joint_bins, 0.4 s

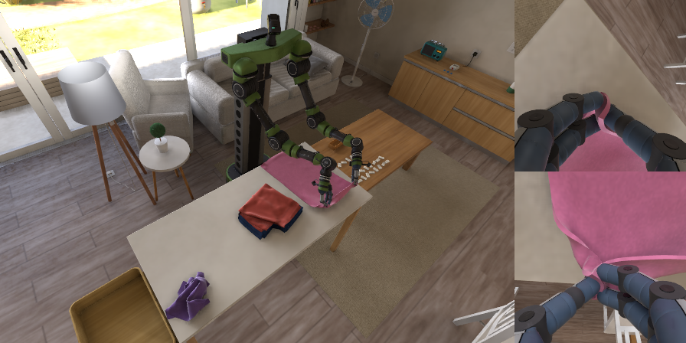R joints -11 43 60 -43 -82 -81, 803 -162 859, 42 3 -91, -17 99 -4, 0, tips 0 -9 145, 12 6 146, -12 4 145. L joints 1 34 66 62 -55 104, 805 103 856, 47 -32 -82, 44 -72 54, 0, tips 0 8 146, 12 -6 148, -12 -3 148. Torso joints 520. Base. Camera 1224 -1103 2140, -49 45 -75, 63 78 5

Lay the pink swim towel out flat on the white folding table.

129 136 109 127 137 135 0 128 128 128 128 128 128 128 128 128 126 138 104 140 142 110 0 128 128 128 128 128 128 128 128 128 128 128 128 128
